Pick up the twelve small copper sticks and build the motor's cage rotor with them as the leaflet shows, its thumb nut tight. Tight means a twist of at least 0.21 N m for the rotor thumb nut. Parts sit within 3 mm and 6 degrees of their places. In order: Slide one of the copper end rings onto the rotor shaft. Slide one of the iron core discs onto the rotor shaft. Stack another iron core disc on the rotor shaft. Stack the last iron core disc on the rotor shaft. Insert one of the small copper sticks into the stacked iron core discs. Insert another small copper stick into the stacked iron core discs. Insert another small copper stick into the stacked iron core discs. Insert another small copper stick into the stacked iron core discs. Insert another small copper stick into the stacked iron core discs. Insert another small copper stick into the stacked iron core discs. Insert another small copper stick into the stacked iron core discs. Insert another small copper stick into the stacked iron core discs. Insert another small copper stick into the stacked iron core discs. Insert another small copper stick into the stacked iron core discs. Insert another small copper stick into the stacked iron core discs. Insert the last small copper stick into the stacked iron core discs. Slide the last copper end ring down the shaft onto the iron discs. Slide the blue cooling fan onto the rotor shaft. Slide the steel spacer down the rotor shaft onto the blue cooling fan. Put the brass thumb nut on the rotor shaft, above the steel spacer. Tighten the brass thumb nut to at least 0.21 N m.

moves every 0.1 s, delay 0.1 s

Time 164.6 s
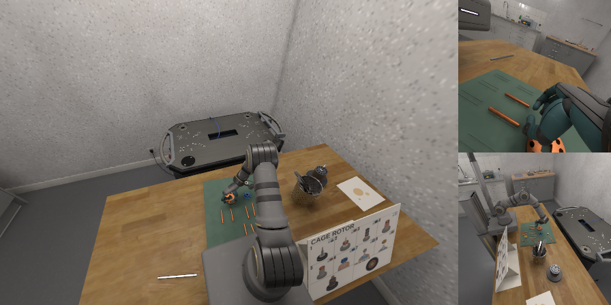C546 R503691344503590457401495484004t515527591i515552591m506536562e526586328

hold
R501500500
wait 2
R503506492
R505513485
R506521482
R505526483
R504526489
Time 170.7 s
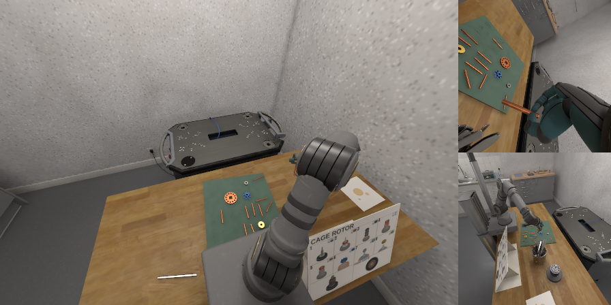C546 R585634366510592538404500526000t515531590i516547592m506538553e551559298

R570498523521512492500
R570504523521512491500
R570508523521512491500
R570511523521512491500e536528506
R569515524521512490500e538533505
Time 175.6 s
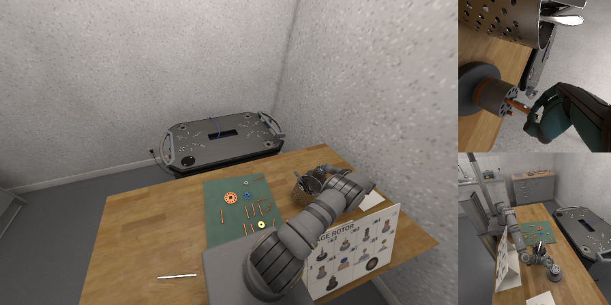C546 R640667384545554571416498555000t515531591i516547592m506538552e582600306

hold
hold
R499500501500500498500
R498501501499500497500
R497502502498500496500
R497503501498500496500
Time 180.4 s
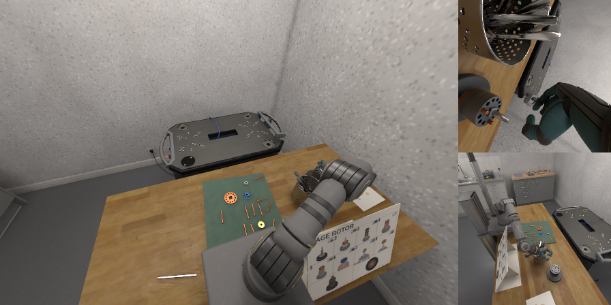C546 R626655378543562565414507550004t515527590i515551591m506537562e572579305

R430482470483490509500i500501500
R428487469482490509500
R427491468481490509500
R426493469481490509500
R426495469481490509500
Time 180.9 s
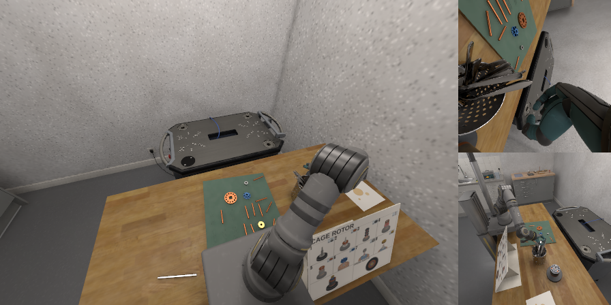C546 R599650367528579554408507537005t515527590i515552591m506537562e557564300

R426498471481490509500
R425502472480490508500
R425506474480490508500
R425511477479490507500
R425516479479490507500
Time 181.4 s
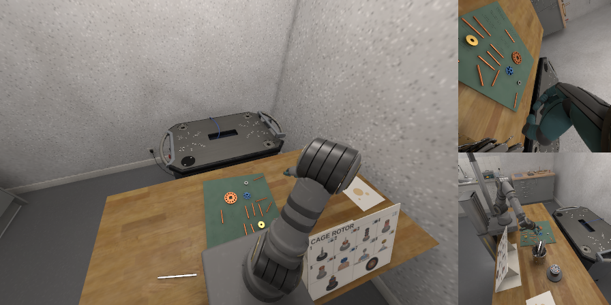C546 R571651356514592536403505524005t515527590i515552591m506537562e546556295

R425520481478490506500
R426524483478490505500
R426527486478489505500e488505515
R427531488478489504500
R428533490479490504500
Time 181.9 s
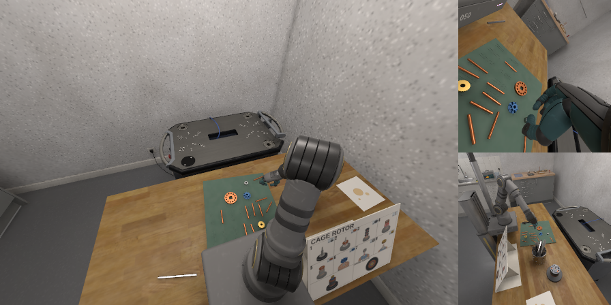C546 R542660349504599509401503510005t515527590i515552591m506537562e540556298

R429536491479490503500
R430538492479490503500
R431541493479490503500
R431542494479490502500
R432543495480490502500
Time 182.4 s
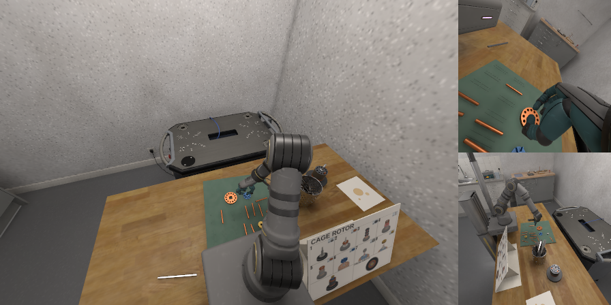C546 R516675345501598482400500496005t515527590i515552591m506537562e533566313

R433542495481491502500
R437540495482491502500
R446535495484493501500
R458528496488494501500
R473518497492496501500e489525512
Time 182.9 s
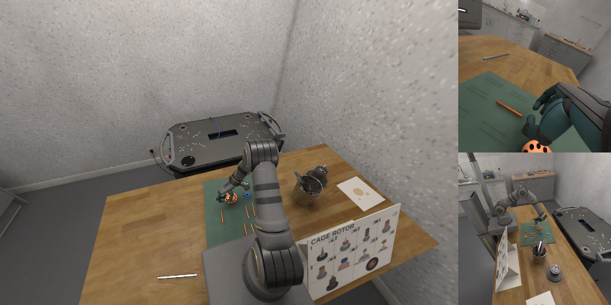C546 R493689342503591460401497485005t515527590i515552591m506537562e522583325

hold
hold
hold
hold
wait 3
R501499501
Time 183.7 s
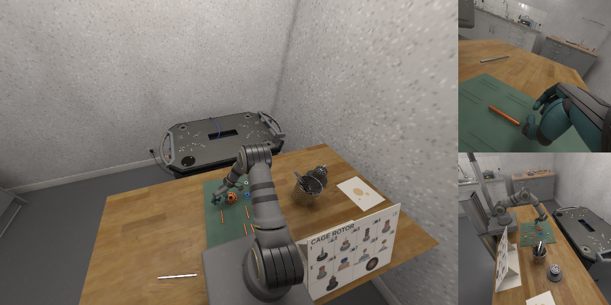C546 R490691342503590456402495483005t515527590i515552591m506537562e521587327

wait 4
R503506492
R504513485
R505521481
R504526483
R503526488
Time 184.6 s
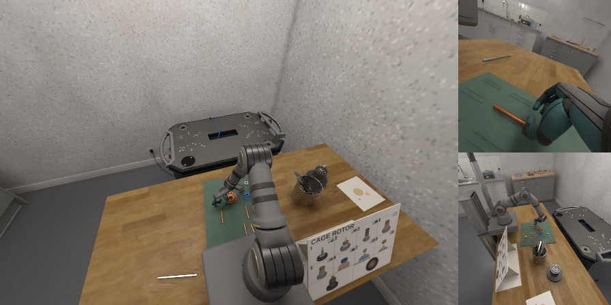C546 R491695338503590457402495483005t515527590i515552591m506537562e522588328

R502523494
R501515497
hold
hold
hold
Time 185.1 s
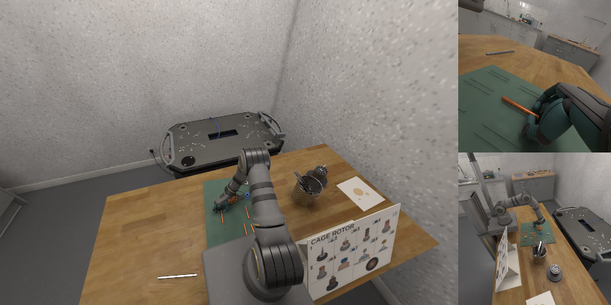C546 R492702336503590456402495483005t515527590i515552591m506537562e522593330

hold
Rt499502500i500498500
R500499500t499504500i500495500
Rt500504500
Rt500499500i500495500
Ri500495500
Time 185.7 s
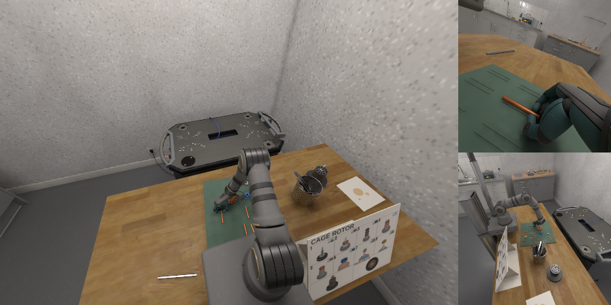C546 R492702336503590456402495483001t514529591i515548592m506537562e522592330

hold
R500500502t500502499i500499499
R500501505t501504498i501498497m500500498
R500502508t501506498i501496497m500500497
R499502510
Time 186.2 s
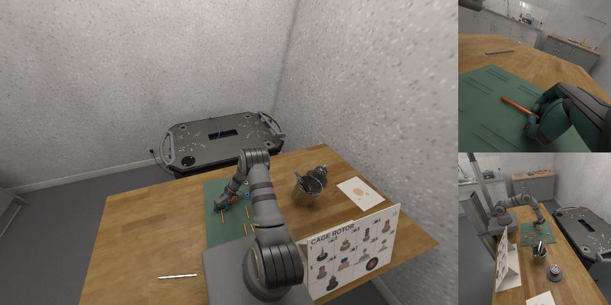C546 R491702337503590456402495483000t515529589i516546591m506537561e521593330

R499504509m500500497
R499505507i501495498
R500504505m500500497
R500501503
R500499503
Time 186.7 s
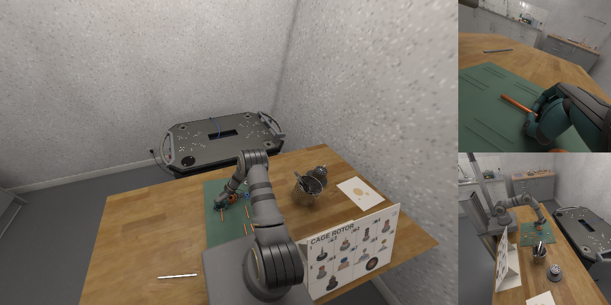C546 R491703339503590456402495483000t517530589i516546591m506537557e521595331

R500497502t498504499m500500498
R501495501
R501492501
R501487500m500500498
R500483500
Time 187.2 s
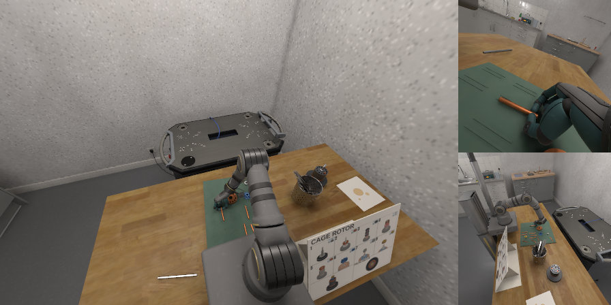C546 R491701339503590457402495483000t515530590i516545592m506537554e521593330

R500479500
R500478500
R500483500e503487495
hold
hold
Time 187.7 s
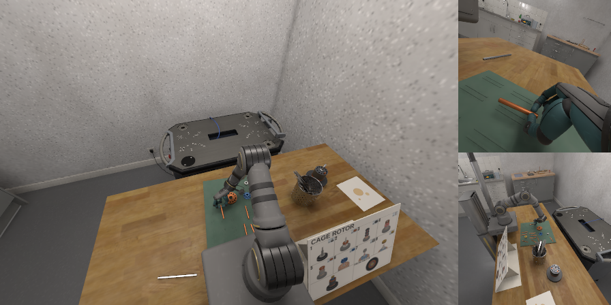C546 R491694339503590457402495483000t515530590i516545592m506537553e521588328

hold
R500499500
hold
R501497500
R503488501501500500500
R508476503502501500500
R521465508506503500500
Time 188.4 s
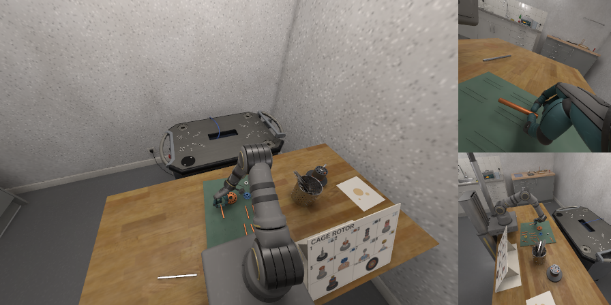C546 R491693339503590457402495483000t515530590i516545592m506537553e522585326

R535458512510505499500
R548454516514507499500
R555453519516508499500
R558452520517509499500
R559453520517509499500
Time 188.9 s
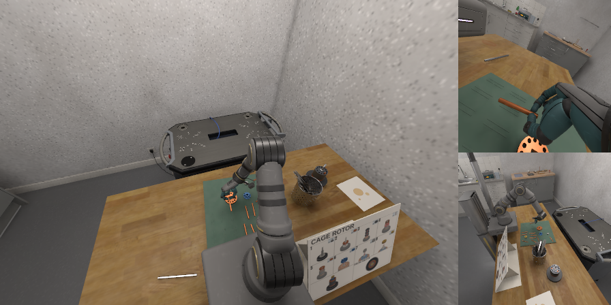C546 R505677345501596471401498490000t515530590i516545592m506537553e529569316

R559453520517508499500
R559453520517508499500
R559453520517508499500
R560454521518509499500
R561455521518509499500
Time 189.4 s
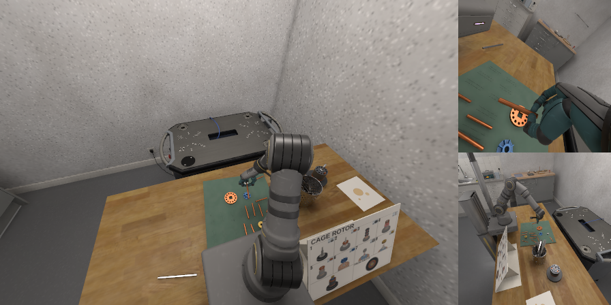C546 R527659353500600493400500501000t515530590i516545592m506537553e536559304

R562457521518509499500
R563460522518509498500t501506497i501495497m500501499e516492482
R564462522519509498500
R565465523519509497500
R566468523520509496500
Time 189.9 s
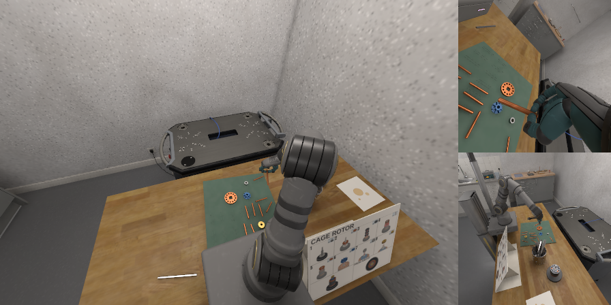C546 R551644362502598517401500513000t515530590i517545592m506538552e541556297

R567472524520510495500
R568476524520510495500
R569481525521510495500
R570486525521510494500
R571491526521511493500
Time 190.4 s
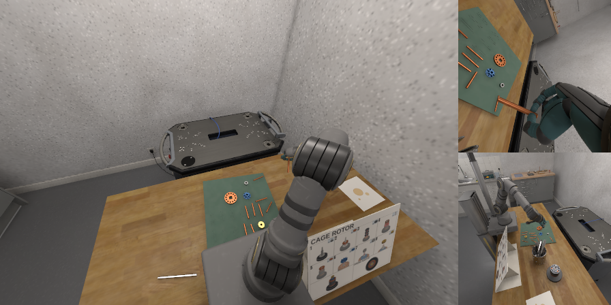C546 R576634372511590541403500525000t515530590i517545592m506538552e548559299

R571496526521511492500
R571502527521511491500
R572505527521511491500
R571508527521511491500
R571510527521511491500
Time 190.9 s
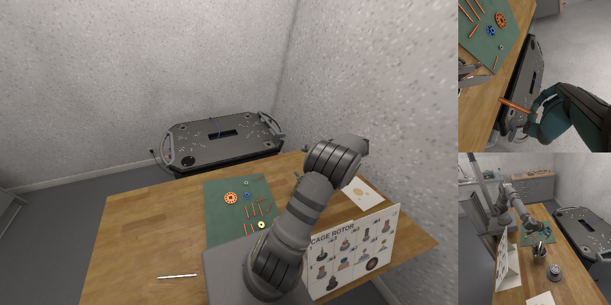C546 R604633383526575561408501538000t515530590i517545592m506538552e560568304

R570515527520511490500
R568521526520511491500e540546507
R563532525519511491500
R557542522517510492500
R544550517513508494500
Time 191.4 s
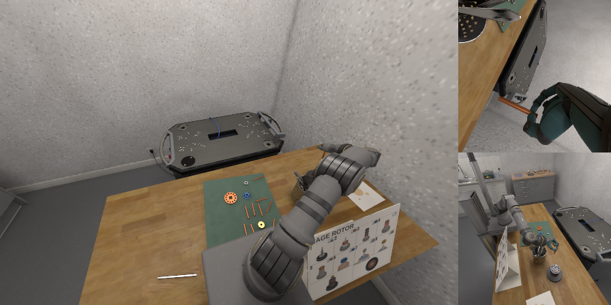C546 R630639393542554573414500550000t515530590i517545592m506538552e574585307

R531553512510506496500
R517549507
R508541504
R502528502
R500516501
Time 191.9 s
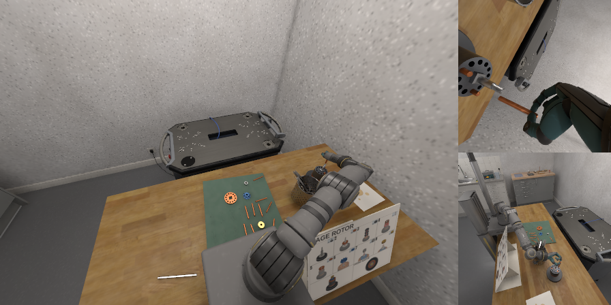C546 R641657397549544575417498555000t515530590i517545592m506538552e581603308

hold
hold
hold
hold
hold
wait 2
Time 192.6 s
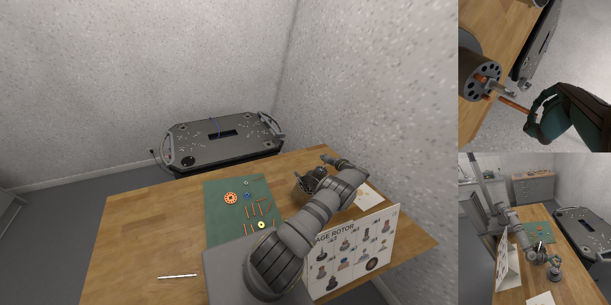C546 R641659397549544575417498556000t515530590i517546592m506538552e581605308

R498499500
hold
hold
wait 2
R500500501502500500500
R500501500504500501500
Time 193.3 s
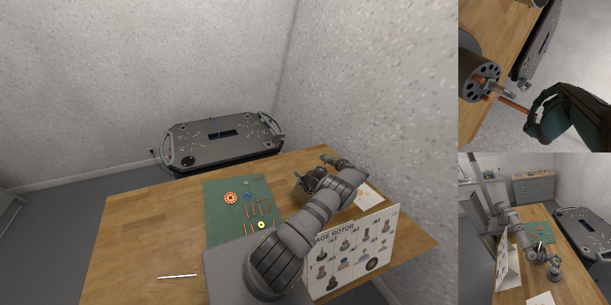C546 R640659397549544575417498556000t515530590i517546592m506538552e581604308

R501502500506500502500
R501502500507500502500
R500502500507500502500
R500501501507501502500
R500501500
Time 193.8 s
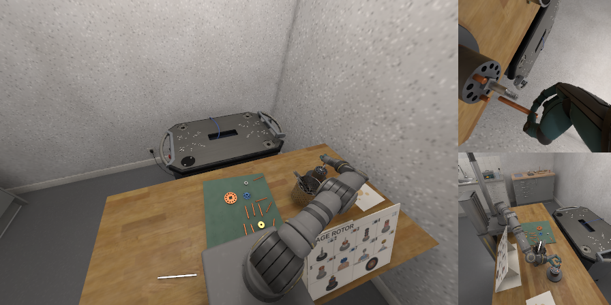C546 R641660397548538579417491555000t515530590i517546592m506538552e582607307

hold
hold
hold
R499503501
R499507501
R499511501
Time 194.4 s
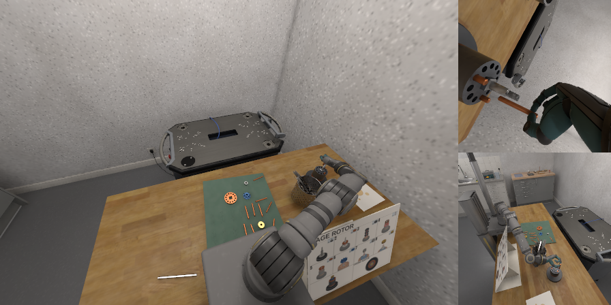C546 R641660397549537579418489556000t515530590i517546592m506538552e583609307

R499513501
R499512500
R499509500
Rt502506497
hold
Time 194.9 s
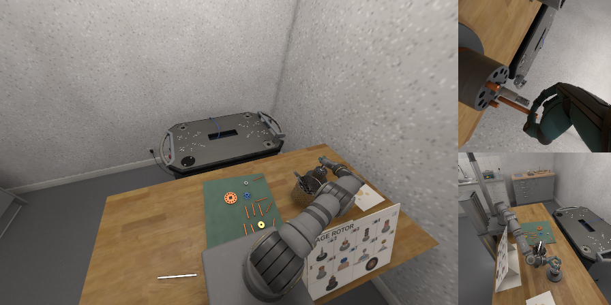C546 R641665397549537579418489556000t515530590i517546592m506538552e583612307

hold
hold
R499492501
R499486501
R500484501500499498500
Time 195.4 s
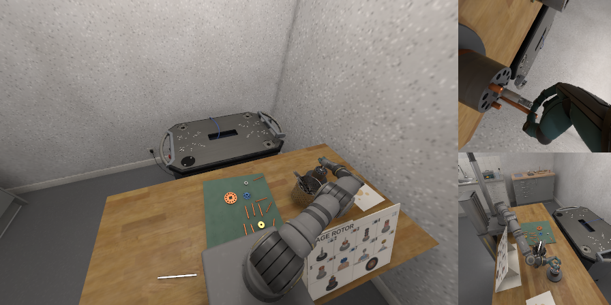C546 R641664397549537579418489556000t516530590i517546592m506538552e583611307

R500488500500499496500
hold
R500496500500500497500
hold
hold
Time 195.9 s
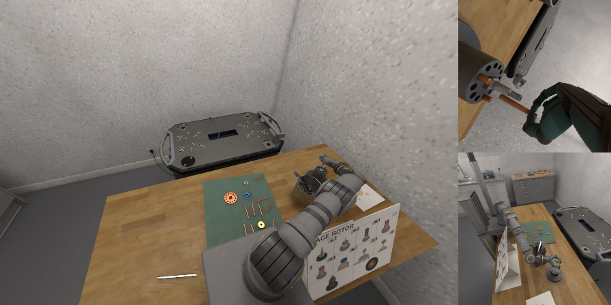C546 R641661397549535579417492555000t516530590i517546592m506538552e582608307

hold
hold
R500502500
R501505500
R501509499
R500511499
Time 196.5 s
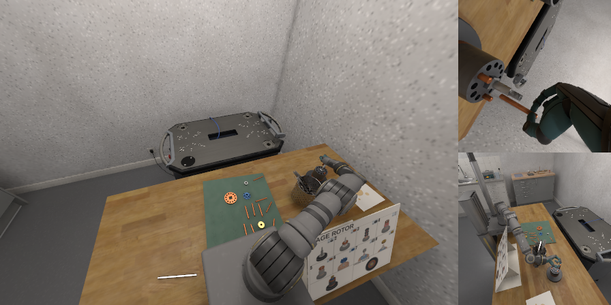C546 R641661397550535579417492555000t516530590i517546592m506538552e583609307

R500511500
R499508500
hold
R499503500
hold
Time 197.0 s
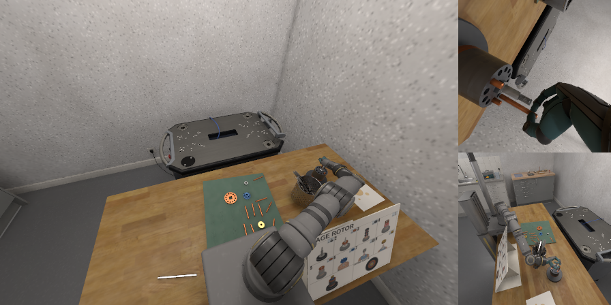C546 R641665397550535579417492555000t516530590i517546592m506538552e583612307

hold
hold
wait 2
R500500501
hold
R500502501
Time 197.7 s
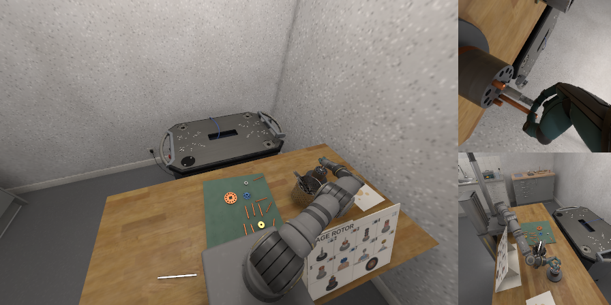C546 R641665397550535579417492555000t516530590i517546592m506538552e583613307

R499502500
R499503500
hold
hold
hold
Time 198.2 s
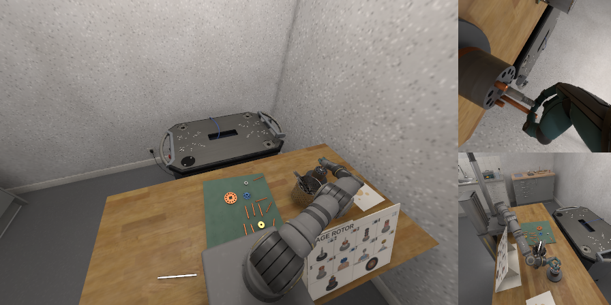C546 R641666397550535579417492555000t516530590i517546592m506538552e583613307

hold
R499502500499500499500
R498504501499500498500
R498509501499500497500
R498511501
R499510500
hold
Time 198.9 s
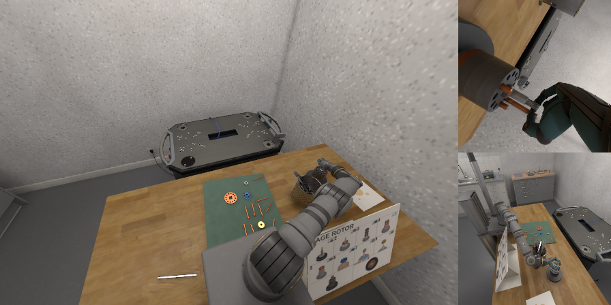C546 R641669397551535579417495555000t516530590i517546592m506538552e583615307

hold
hold
hold
Rt501505498i500496498
Rt500502499i500499499
Rt500499500i500501500
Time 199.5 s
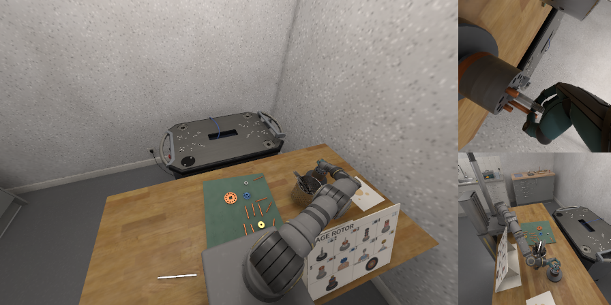C546 R641670397551534579417495555000t516530590i517546592m506538552e583616307

Rt500498500
Rt500497500i500502500
Rt500495500i500507500m500499502
Rt499496500i498507500m500499505
Rt499498500
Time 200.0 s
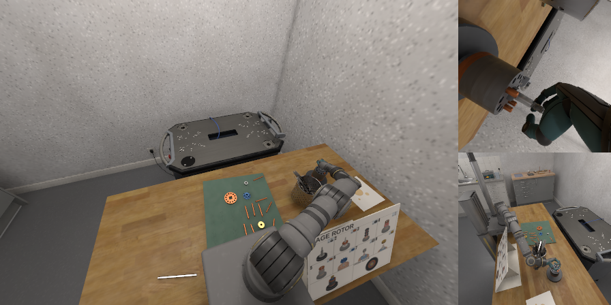C546 R641670397551534579417495555005t516526590i517550592m506537553e583616307

Rm500500505
Ri499501500m499500505
R499499501m499500505
R499493501
R499485501
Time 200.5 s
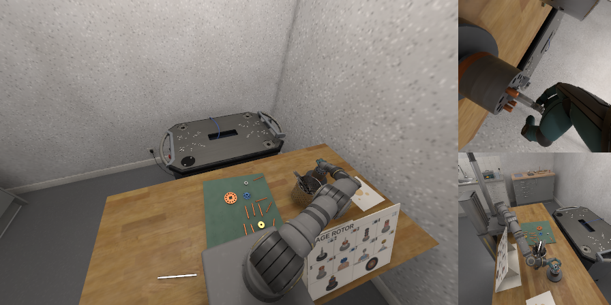C546 R641670397551534579417495555008t515525590i515554592m505537561e583615307

R500479500
R500477500
R500482500
R499489500
hold
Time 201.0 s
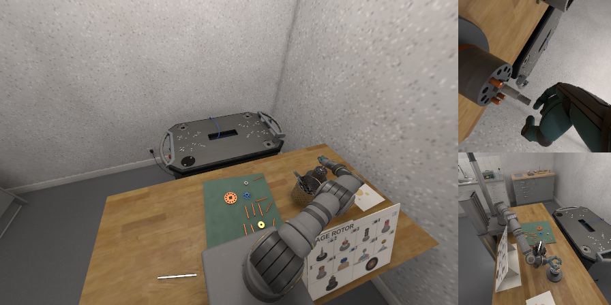C546 R641663397551534579417495555008t515525590i515554592m505537562e582609308

hold
hold
hold
R495496499499502503500t500502500i500498500
R489493497498505508500i500497499
R481488494497508513500i500498500e493458496
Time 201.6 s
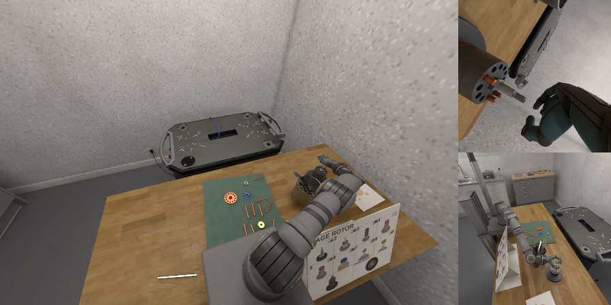C546 R641662397551535579417494556007t515526590i515554592m505537562e582606308

R475484492496511518500i500498499
R470481490496512521500i500499500
R468480490495513522500i500498499
R467480489495514523500i500500501
R467480489495514523500
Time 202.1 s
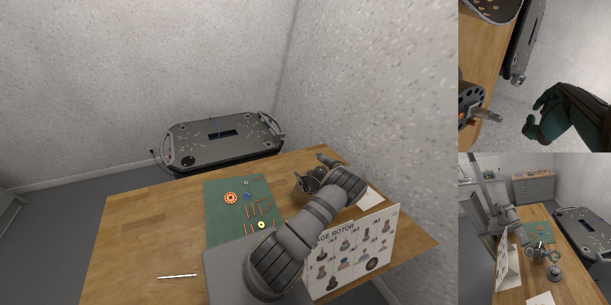C546 R631656393552551569430479568004t515527590i515551591m505537562e577587305

R467480489496515524500
R467480490497515524500
R467481490499516523500i500500499
R468482490501517522500
R469484491503518521500
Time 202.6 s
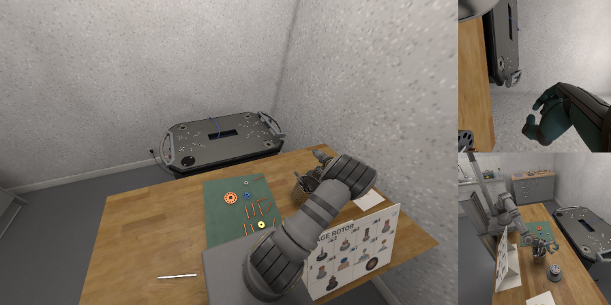C546 R619649389546568557454464581005t515527590i515552592m505537562e568572301

R469485492504518520500
R470486493506519518500
R471487493508520517500
R473489493510521515500
R474491494511521514500
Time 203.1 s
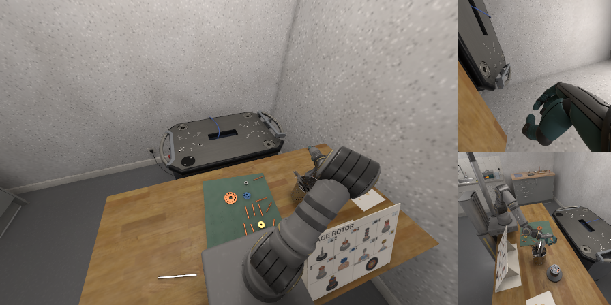C546 R608644386541575552486450585005t515527590i515552591m505537562e560563297

R475492495512522512500
R476493496512522511500
R478493496512523510500
R478494495513523509500
R478494495513523509500
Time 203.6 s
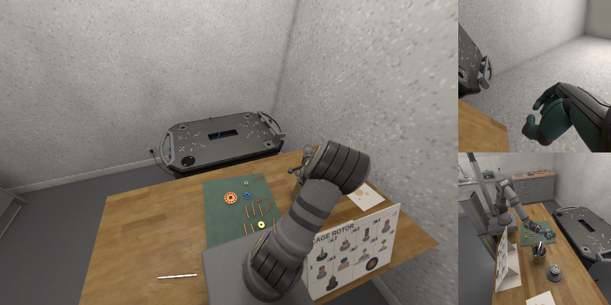C546 R598641384543574552518437576005t515527590i515552591m505537562e552560298

R478494495513523509500
R478494496513523509500
R478495496513523510500
R478497495513523510500
R477499494512523510500
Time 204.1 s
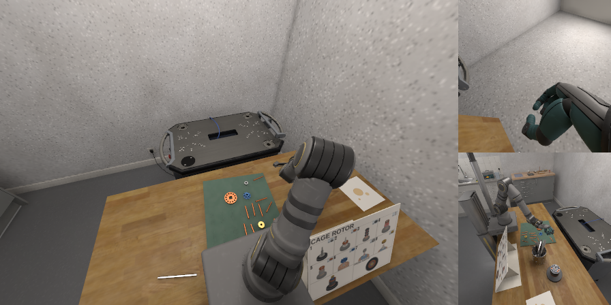C546 R590638382550571551545429554005t515527590i515552591m505537562e546559300

R477503493512524510500
R478506492511524510500e494508515
R478510491511524510500
R478513490511524510500
R478517489510524510500
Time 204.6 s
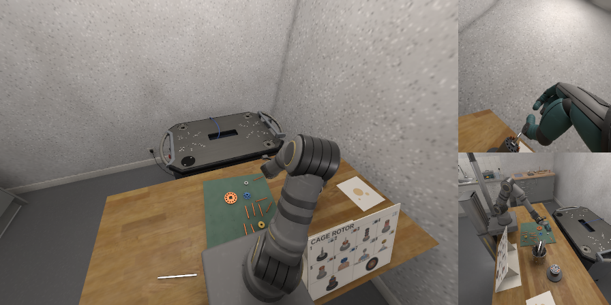C546 R582640379555570546567431525005t515527590i515552591m505537562e544562305

R478520488510524510500
R479524487509524510500
R479527486509524510500
R479531485509524511500
R480534484508524511500
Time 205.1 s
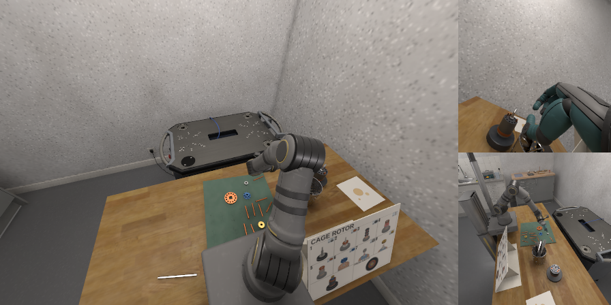C546 R574648374558572538579439494005t515527590i515552591m505537562e542569314

R480536483508524511500
R480537483508524511500
R479537483508525511500e503527519
R478536482508525511500
R477535482508525512500
